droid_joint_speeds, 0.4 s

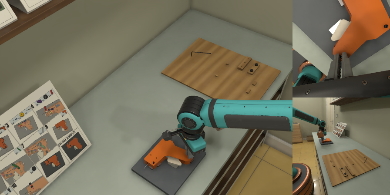R joints -34 -10 122 -1 69 131, 446 262 52, 0 -1 -100, 99 -12 0, 5. Camera -65 717 1060, 60 -34 -73, -53 -85 -4

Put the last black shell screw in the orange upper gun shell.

[0.00, 0.00, 0.00, 0.00, 0.00, 1.10, 1.00]
